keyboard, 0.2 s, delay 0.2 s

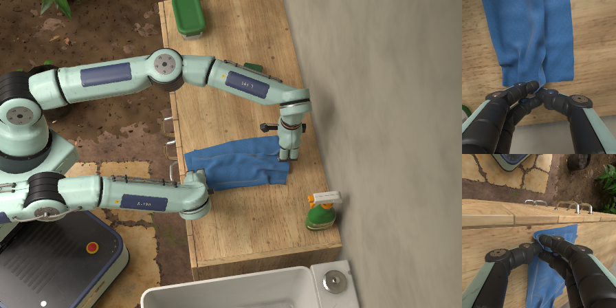R -78 1661 705, 2 87 50, -17 -49 86, 0, tips 0 -6 173, 15 9 176, -15 8 176. L 184 1632 817, 0 100 -2, -5 2 100, 0, tips 0 5 172, 15 -9 176, -15 -4 174. Camera 2509, 1 90 44, 100 -1 0

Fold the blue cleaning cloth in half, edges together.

L> a3 r1 w14 q1
